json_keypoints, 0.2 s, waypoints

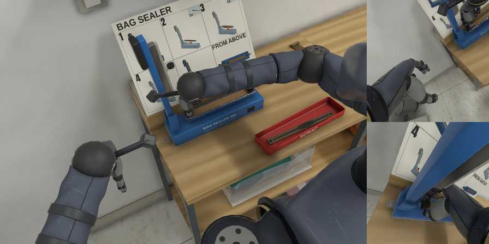R 580 98 89, 0 0 -100, 96 -29 0, 22, tips 13 29 124, 23 66 125, 6 65 124, -9 40 62, -21 39 56. L 398 358 184, 0 0 -100, -100 0 0, 70, tips 15 -5 124, 24 -89 125, 7 -89 125, -10 -40 66, -21 -39 60. Base. Camera -74 310 810, 64 -19 -74, -41 -90 -12
{"right": {"points": [579.6, 97.7, 209.5, 559.8, 104.3, 89.5, 599.8, 92.1, 89.5], "thumb": [12.9, 28.5, 123.7], "index": [23.5, 65.6, 125.1], "middle": [6.3, 65.2, 124.5], "ring": [-9.4, 40.0, 62.5], "little": [-20.8, 39.0, 56.2]}, "left": {"points": [398.2, 357.8, 303.5, 353.3, 357.8, 183.6, 442.8, 357.7, 183.4], "thumb": [14.7, -4.6, 123.9], "index": [23.8, -88.9, 125.1], "middle": [6.6, -89.3, 125.0], "ring": [-9.7, -40.2, 66.1], "little": [-21.5, -38.8, 59.7]}, "base": [0.0, 0.0, 0.000]}

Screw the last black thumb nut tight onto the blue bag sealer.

{"right": {"points": [580.6, 97.3, 209.3, 557.3, 97.8, 89.3, 603.9, 97.7, 89.3], "thumb": [14.0, 27.0, 124.0], "index": [23.6, 68.8, 125.1], "middle": [6.3, 68.3, 124.5], "ring": [-9.4, 40.2, 62.9], "little": [-20.5, 39.2, 56.7]}, "left": {"points": [398.3, 356.9, 303.6, 353.2, 357.0, 183.7, 442.9, 356.9, 183.5], "thumb": [14.6, -4.5, 123.9], "index": [23.7, -88.3, 125.1], "middle": [6.6, -88.8, 125.0], "ring": [-9.7, -39.9, 65.7], "little": [-21.1, -38.9, 59.2]}}
